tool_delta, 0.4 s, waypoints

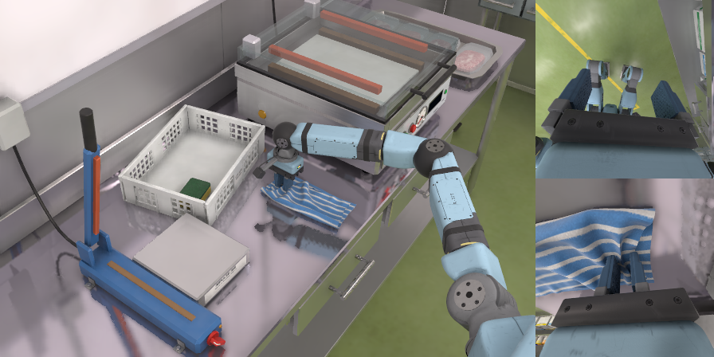R 58 1207 1347, -1 100 0, -80 -1 60, 19. L -30 1041 434, 0 100 0, -15 0 99, 94. Camera 2071, 1 66 75, 100 -1 0

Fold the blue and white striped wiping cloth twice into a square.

R500507502500500499511 L500500500
